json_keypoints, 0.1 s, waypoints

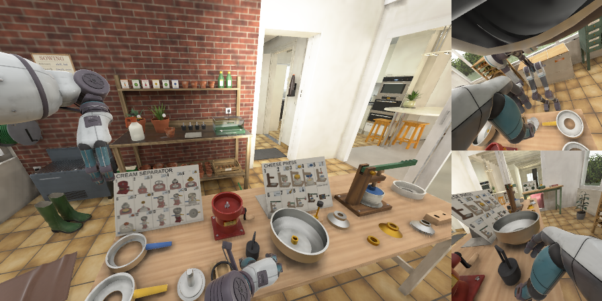R 541 -196 63, 66 -11 -75, -16 -99 0, 76, tips 21 9 153, 34 106 155, 9 106 154. L 646 258 440, -3 0 -100, 89 45 -3, 35, tips 22 -31 153, 34 -86 154, 9 -86 154. Base. Camera 217 -17 674, 90 -17 -40, -18 -98 0
{"right": {"points": [462.4, -183.0, 153.0, 548.9, -148.4, 63.4, 533.2, -243.2, 63.1], "thumb": [21.4, 9.4, 153.2], "index": [33.5, 105.9, 154.5], "middle": [9.2, 105.9, 154.5]}, "left": {"points": [650.2, 258.6, 559.6, 670.6, 270.5, 438.8, 621.9, 245.8, 440.5], "thumb": [21.6, -30.6, 153.0], "index": [33.9, -85.7, 154.3], "middle": [9.0, -85.6, 154.4]}, "base": [0.0, 0.0, 0.000]}

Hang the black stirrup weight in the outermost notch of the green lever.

{"right": {"points": [477.3, -185.0, 145.2, 563.5, -151.3, 55.0, 548.0, -245.9, 55.8], "thumb": [21.8, 9.6, 153.2], "index": [33.5, 106.1, 154.5], "middle": [9.1, 106.1, 154.5]}, "left": {"points": [648.3, 258.2, 559.5, 670.7, 270.3, 439.0, 621.0, 245.8, 440.0], "thumb": [21.0, -30.3, 153.0], "index": [33.9, -85.9, 154.1], "middle": [9.0, -85.8, 154.1]}, "base": [0.0, -0.4, 0.001]}
